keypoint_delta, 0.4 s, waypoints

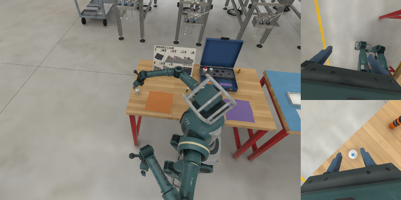R -131 1166 1089, -33 91 27, 62 0 78, 57. L -20 1056 328, 0 100 0, 31 0 95, 110. Base. Camera 1272, 0 79 62, 100 0 0

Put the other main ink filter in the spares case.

R508563496500500500500500500 L500500500 B500500500
